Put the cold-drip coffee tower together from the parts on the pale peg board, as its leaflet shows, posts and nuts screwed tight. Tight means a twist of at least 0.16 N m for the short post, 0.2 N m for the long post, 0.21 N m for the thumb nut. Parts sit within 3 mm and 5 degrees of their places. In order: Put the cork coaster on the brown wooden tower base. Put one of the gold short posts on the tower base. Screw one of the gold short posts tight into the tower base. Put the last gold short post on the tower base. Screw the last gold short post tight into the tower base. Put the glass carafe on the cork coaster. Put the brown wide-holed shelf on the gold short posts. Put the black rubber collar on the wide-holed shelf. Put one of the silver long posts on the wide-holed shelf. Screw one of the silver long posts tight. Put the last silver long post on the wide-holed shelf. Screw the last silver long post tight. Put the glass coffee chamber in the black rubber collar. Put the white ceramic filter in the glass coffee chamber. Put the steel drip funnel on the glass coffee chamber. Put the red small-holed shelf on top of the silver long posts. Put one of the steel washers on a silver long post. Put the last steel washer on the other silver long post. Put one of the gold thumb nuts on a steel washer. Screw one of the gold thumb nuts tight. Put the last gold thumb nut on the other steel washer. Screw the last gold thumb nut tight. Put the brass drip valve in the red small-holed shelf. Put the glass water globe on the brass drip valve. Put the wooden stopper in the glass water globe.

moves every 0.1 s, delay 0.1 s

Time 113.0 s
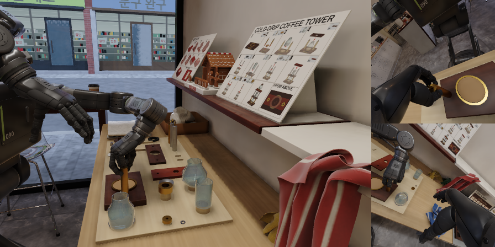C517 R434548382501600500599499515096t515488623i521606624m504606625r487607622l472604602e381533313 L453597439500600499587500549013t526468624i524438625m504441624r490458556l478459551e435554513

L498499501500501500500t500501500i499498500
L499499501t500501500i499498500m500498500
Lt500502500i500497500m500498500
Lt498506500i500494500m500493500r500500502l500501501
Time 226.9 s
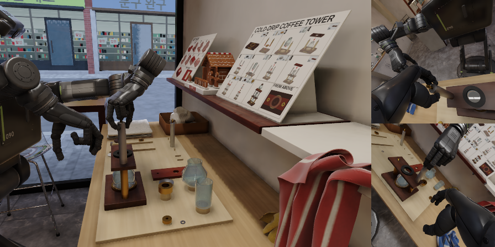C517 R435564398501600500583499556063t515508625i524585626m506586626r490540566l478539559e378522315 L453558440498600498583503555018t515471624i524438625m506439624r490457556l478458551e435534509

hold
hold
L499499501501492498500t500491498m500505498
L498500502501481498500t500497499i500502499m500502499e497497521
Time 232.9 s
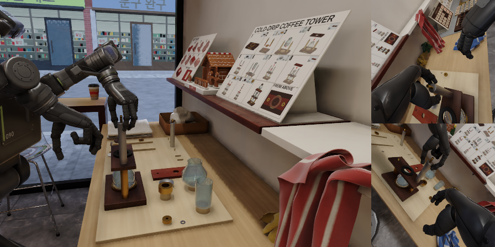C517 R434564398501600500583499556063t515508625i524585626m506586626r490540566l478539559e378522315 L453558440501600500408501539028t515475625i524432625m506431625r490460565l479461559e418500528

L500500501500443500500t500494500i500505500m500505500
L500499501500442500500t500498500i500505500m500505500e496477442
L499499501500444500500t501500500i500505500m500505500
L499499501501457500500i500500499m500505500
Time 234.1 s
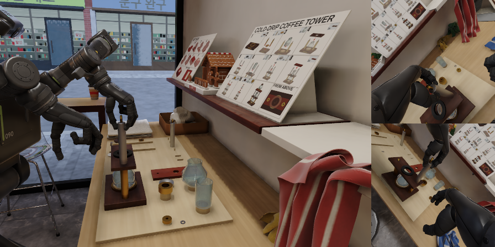C517 R434564398501600500583499556063t515508625i524585626m506586626r490540566l478539559e378521315 L453558440500600501402500522018t515471625i524438625m506438625r491460562l480461556e418497524

L499499500499552500500i499507498l500500498
L499499500499549500500r500500497l500500498
L499499501499547500500l500499498
L499499501499546500500r499499498l500499498
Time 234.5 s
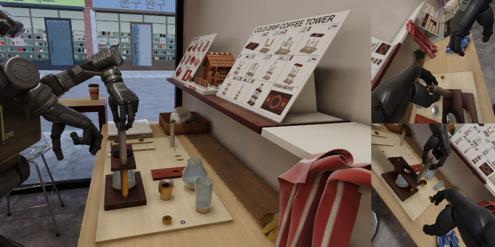C517 R434564398501600500583499556063t515508625i524585626m506586626r490540566l478539559e378522314 L453558440501600500442500581018t515471625i524438625m506438625r491460558l479460553e421512536

L499499501500547500500
L499499501500547500500
L499500501500550500500t499488497i499507498r500499499l500499499
L499500501500554500500
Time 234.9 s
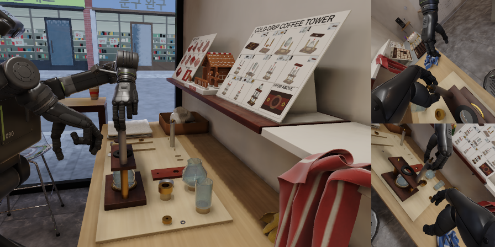C517 R434564398501600500583499556063t515508625i524585626m506586626r490540566l478539559e378522314 L453558440500600500507500600018t515471625i524438625m506438625r490459557l479459552e428526533

L498500501500558500500e519516457
L498500501500559500500r500498499
L498499501500551500500
L499499501500535500500
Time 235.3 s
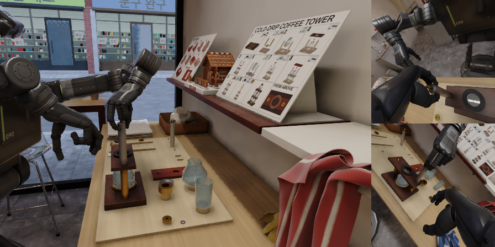C517 R435564398501600500583499556063t515508625i524585626m506586626r490540566l478539559e378522315 L452558440499600499577501563018t514471625i524439625m506438625r490457556l478459551e435532514

L499499502500520499500e503496479
L498499502501508499500
hold
hold
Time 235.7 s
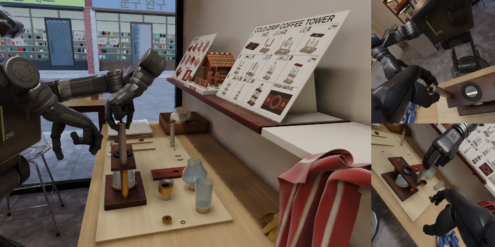C517 R434564398501600500583499556063t515508625i524585626m506586626r490540566l478539559e378522315 L452558440499600499588501548018t514471625i524439625m506438625r490457556l478459551e435531509

L499499501500492500500t500490497i499504498m500504498
L499499501500481500500t500497499i500502499m500501499
L499499501500464499500t500501500i500499500m500499500e494498534
L500499501500450499500t501501500i500498500m500499500
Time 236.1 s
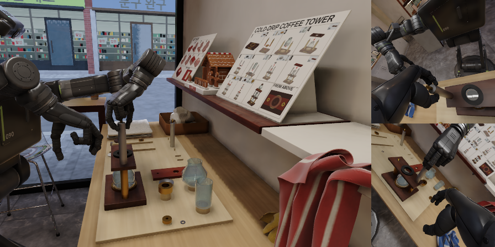C517 R434564398501600500583499556063t515508625i524585626m506586626r490540566l478539559e378522315 L452558440500600500571500571019t512472625i524438625m506437625r490457556l478459551e434531517

L500499502500443500500t501502500i500498500m500498500e484488548
L500499501499442500500t501502500i500498500m500498500
L500498500499445499500t501505500i500494500m500494500r500501501l500501501e478471533
L499498500499450499500t501503500i499494500r500501502l501502503
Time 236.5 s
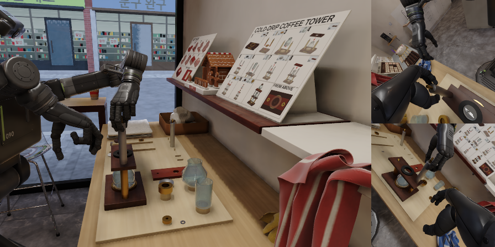C517 R434564398501600500583499556063t515508625i524585626m506586626r490540566l478539559e378522314 L453558440500600501497499600026t514475625i524434625m506434626r490457556l478459551e426523534

L499498501499452500500t501501500r500502506l500502505e480462512
L499499501499454500500i500499500m500499500r500501504
L499499501499454500500t501499500r500503504
L499499501500453500500r500502503l501500502
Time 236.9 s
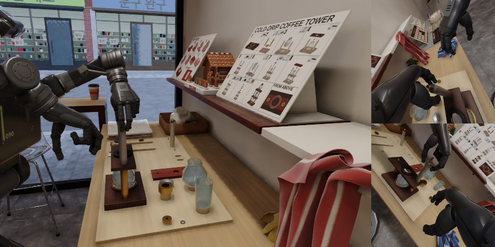C517 R434564398501600500583499556063t515508625i524585626m506586626r490540566l478539559e378522314 L453558440500600500434500575031t514476625i524430625m506430626r490460562l478461556e419508535

L500499501500452500500r500501503e491464472
L500499501500448499500t500494500i500504500m500506500r500499503l501500503
L499499501500445499500e493467450
L499499501500441500500t500494500i500504500m501506500l500500502
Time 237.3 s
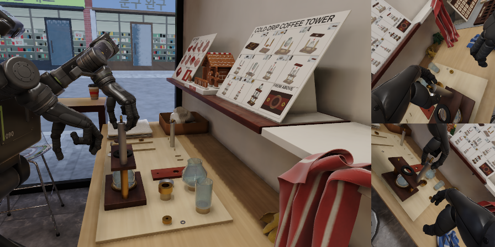C517 R434564398501600500583499556063t515508625i524585626m506586626r490540566l478539559e378522315 L453558440500600500400501509023t515472625i524433625m506435626r490460565l479461559e416493520

L499499501501441500500t500500499i500504500m501506499e496482440
L499499501501449500500t501500499i500504500m500506499
L499498501501465500500i500505500m500503500
L499499501t501499500i500505500m499500500
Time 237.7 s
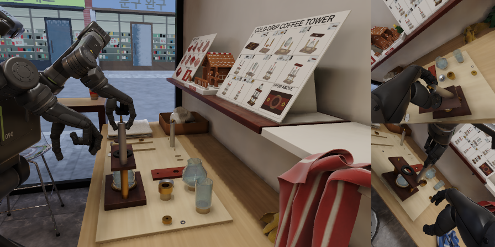C517 R434564398501600500583499556063t515508625i524585626m506586626r490540566l478539559e378522315 L453558440501600501418501443020t514474624i524438625m506439626r490460566l479461560e415489501

L499500501500504501500i499500500m500501499
L498500501500524501500t501494499i499501499m500504498l500500499e500500520
L498500501500543501500t501490498i499503499m500505498r500500497l500500497
L499499501500555500500t500491498l501500497e503513553
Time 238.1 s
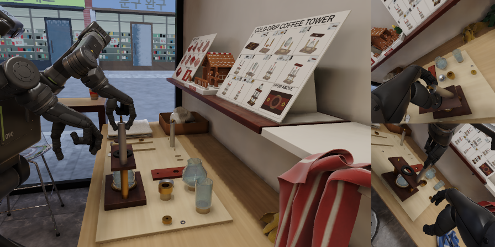C517 R434564398501600500583499556063t515508625i524585626m506586626r490540566l478539559e378521315 L453558440500600501405500470019t515472624i524438626m506440625r490460565l479461559e415490509

L499500500499558500500i499505499r500500497
L499500500499556500500t500491498i499506498m500505499r500500497l501499498e505528551
L499499500499553500500t499490498i499507498l500500498
L498499500500550500500t499489497m500506498r500500497l500500498
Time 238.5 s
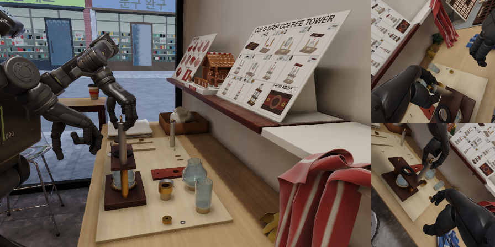C517 R434564398501600500583499556063t515508625i524585626m506586626r490540566l478539559e378522314 L453558440501600501413500549018t515472624i524438626m506440626r491460561l479460555e417500530

L498499500500548500500r500500497l500500498
L498500500499546500500l500499498
L498500501499546501500
L498499501500547501500r499499498l500499498
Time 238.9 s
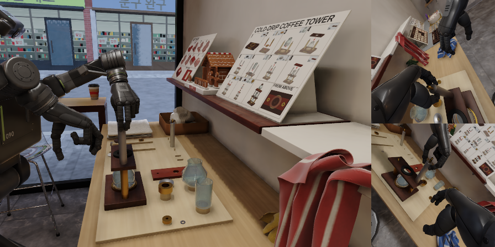C517 R434564398501600500583499556063t515508625i524585626m506586626r490540566l478539559e378522314 L453558440501600500464500593018t514472624i524438626m506440625r491460558l479460553e423516537

L498499501500548500500
L498500501500552500500
L498500502500556500500r500498499l500499499e520520462
L498499502500559500500
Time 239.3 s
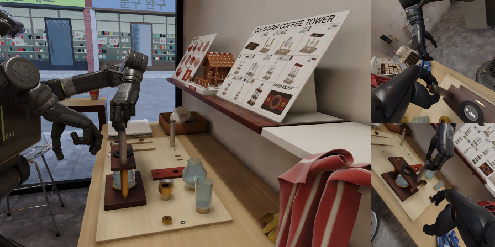C517 R434564398501600500583499556063t515508625i524585626m506586626r490540566l478539559e378522314 L453558440500600500538500593018t514472624i524438626m506440626r490459557l478459551e431528527

L498499502500557500500
L498499502500543500500e509502458
L499499502500527500500
L499499503501513499500
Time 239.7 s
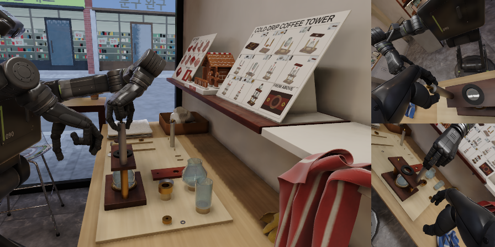C517 R434564398501600500583499556063t515508625i524585626m506586626r490540566l478539559e378521315 L453558440499600499586501552018t514472624i524438626m506440625r490458556l478458551e435531510

hold
hold
L499499502500492500500t501492498i499504498m500504498
L499499502500482500500t500497500i500502500m500502500
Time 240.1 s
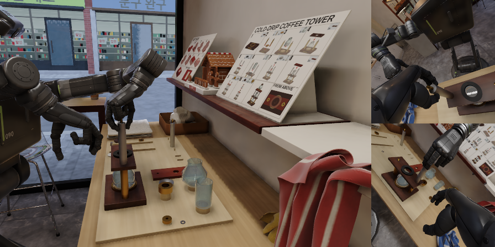C517 R434564398501600500583499556063t515508625i524585626m506586626r490540566l478539559e378521315 L452558440499600499586501552018t513472624i524439625m506440625r490458556l478458551e435531510

L500500502500464499500t500501500i500499500m500499500e494497534
L500500502500449499500t501501500i500498500m500499500
L499499503500441500500t501502500i500498500m500498500e483489551
L499498502499441500500t501503500i500498500m500499499
